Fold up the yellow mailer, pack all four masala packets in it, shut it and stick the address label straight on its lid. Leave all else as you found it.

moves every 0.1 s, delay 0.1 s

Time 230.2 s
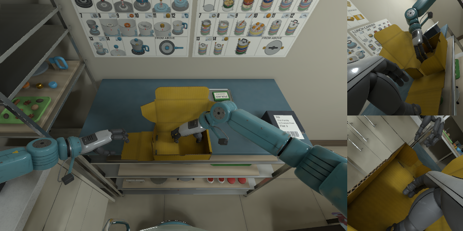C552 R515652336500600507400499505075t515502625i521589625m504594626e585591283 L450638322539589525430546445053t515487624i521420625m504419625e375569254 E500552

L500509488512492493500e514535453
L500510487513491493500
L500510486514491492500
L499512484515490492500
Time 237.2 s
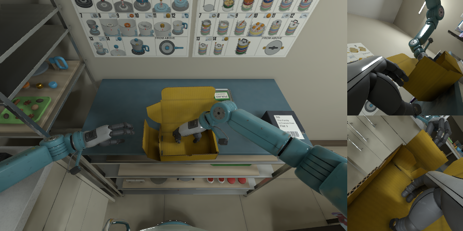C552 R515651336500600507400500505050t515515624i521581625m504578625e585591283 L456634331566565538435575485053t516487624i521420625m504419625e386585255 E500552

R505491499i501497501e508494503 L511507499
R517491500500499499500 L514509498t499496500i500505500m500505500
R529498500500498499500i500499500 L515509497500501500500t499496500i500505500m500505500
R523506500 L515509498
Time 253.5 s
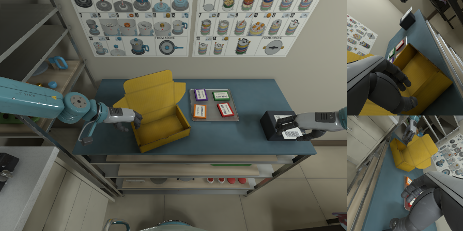C552 R597618323496599516408490538048t515515624i521578626m504578625e636549243 L459632338505598517408511462024t515473624i521434625m504433625e395535293 E500552

L497510497
L500507499
L500507500
L500507500
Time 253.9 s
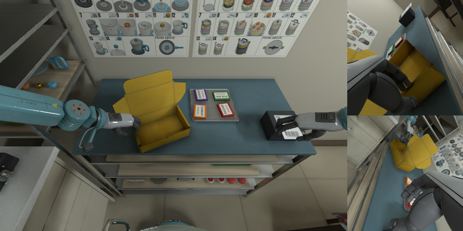C552 R597618323496599517408490538048t515515624i521578626m504578625e636549243 L458636337504598518409511459024t515473624i521435625m504433625e394539292 E500552

L499509500i501499500
L498510500i501498500
hold
L498508499i501497501
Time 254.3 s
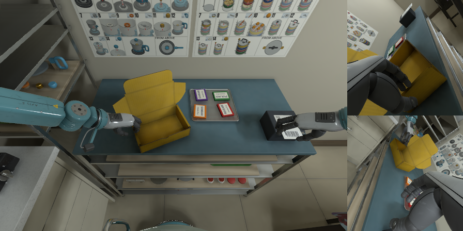C552 R597618323496599517408490538048t515515624i521578626m504578625e636549244 L459637338505598518409513460024t515473624i521435624m504433625e393541292 E500552

hold
Rt500497500i500503500m500503500 L498505499i500497502
Rt500491500i500508500m500509500 L498491498i500497502m500501501
Rt500490500i500509500m500510500 L499477498500499501500
Ri500507500 L498473499504494497500i500501500e490480491
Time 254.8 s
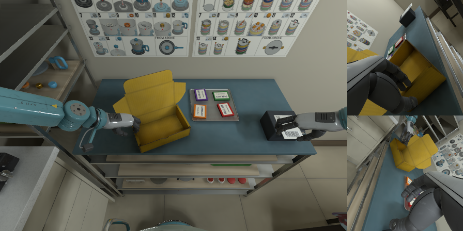C552 R597618323496599516408490538054t515513624i521581626m504581625e636549243 L458635337505598518409512459025t515473624i521432626m504433625e393539292 E500552

L496479498507489493500e481497483
L494484498509487490500m500500499e476511477
L494486500510487490500e474518473
L494485500510487490500e475524470
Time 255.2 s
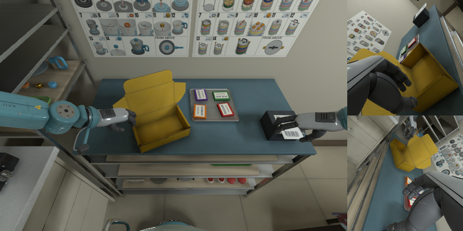C552 R597617323496599517408490538068t515505624i521588626m504588625e636549243 L457626337510596527417523449025t515473624i521433626m504434626e386536285 E500552

L494485500509487491500e479524471
L493485500509486491500e483522473
L493485499510486490500e488518478
L494486499510487490500
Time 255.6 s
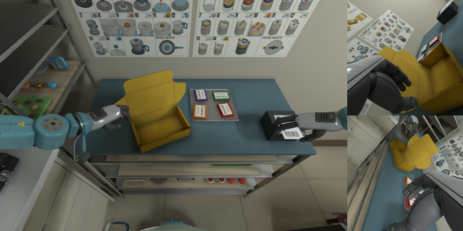C552 R597617323496599517408490538068t515505624i521588626m504588625e636549243 L455619338516589543433541439025t515473624i521433626m504434625e378546274 E500552

L495486499510487490500
L495486499510486490500
L495487499509487491500
L497492499505492494500
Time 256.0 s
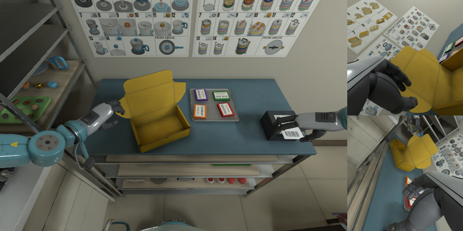C552 R597617323496599517408490538068t515505624i521588626m504588625e636549243 L452612338518579559453559435025t515473624i521433626m504434625e375551268 E500552

hold
L500500500501500500500
hold
L500501500
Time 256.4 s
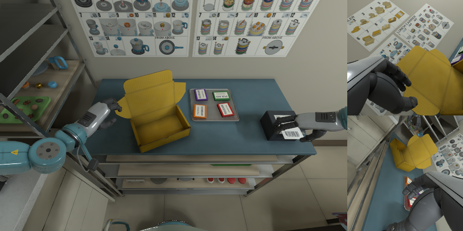C552 R597617323496599517408490538068t515505624i521588626m504588625e636549243 L451610338518575564461565435025t515473624i521433626m504434625e375553267 E500552

B500499501
B501496508
B504489522
B507480538
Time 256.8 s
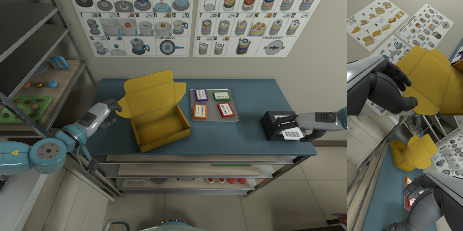C552 R597617323496599517408490538068t515505624i521588626m504588625e636549243 L451610338518575564461565435025t515473624i521433626m504434625e375553267 E500552

B509473552
B511468561
B513465567
B513465569
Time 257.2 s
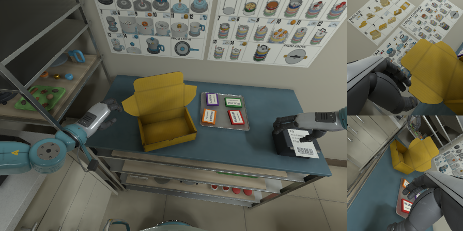C552 R597617323496599516408490538068t515505624i521588626m504588625e636549243 L451610338518575564461565435025t515473624i521433626m504434625e375553267 E500552

B512466567
B511469560
B509475549
B507482536
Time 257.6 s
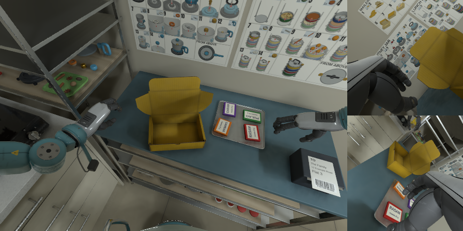C552 R597617323496599516408490538068t515505624i521588626m504588625e636549243 L451610338517575564461565435025t515473624i521433626m504434625e375553267 E500552

B504489521
hold
hold
hold
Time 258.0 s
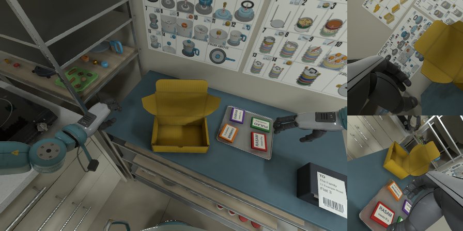C552 R597617323496599516408490538068t515505624i521588626m504588625e636549243 L451610337517575564461565435025t515473624i521433626m504434625e375553267 E500552

hold
hold
hold
hold
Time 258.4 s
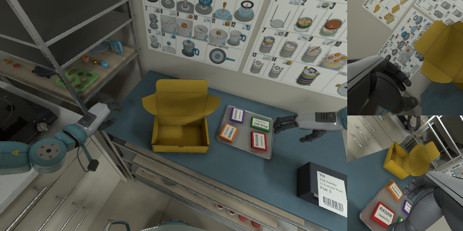C552 R597617323496599516408490538068t515505624i521588626m504588625e636549243 L451610337518575564461565435025t515473624i521433626m504434625e375553267 E500552

R497511509497497499500
R495523519494495498500
R493529523493494498500
R493529523493494497500
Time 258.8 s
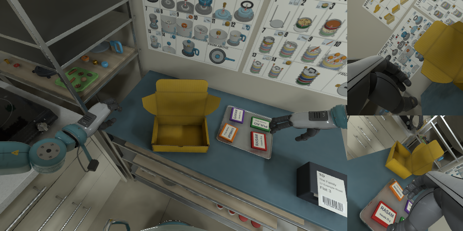C552 R596622326497599512406493534068t515505624i521588626m504588625e633558248 L451610338517575564461565435025t515473624i521433626m504434625e375553267 E500552

R493528522493494497500
R493526521493494497500
R496516514496496498500
hold
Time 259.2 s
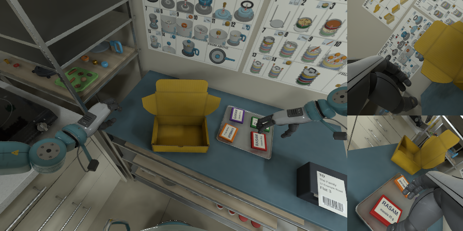C552 R593634335499600501404499526068t515505624i521588626m504588625e623572263 L451610338517575564461565435025t515473624i521433626m504434625e375553267 E500552

R500500500
R500500499
R499503500
R494516500
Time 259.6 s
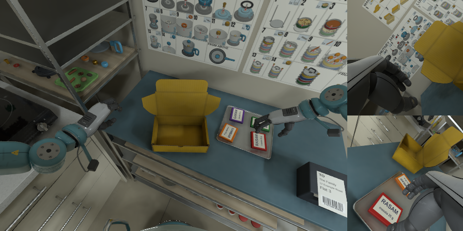C552 R593635337500600500403500525068t515505624i521588626m504589625e621573266 L451610338518575564461565435025t515473624i521433626m504434625e375553267 E500552

R489529499
R492529499
R496523500
R499520500
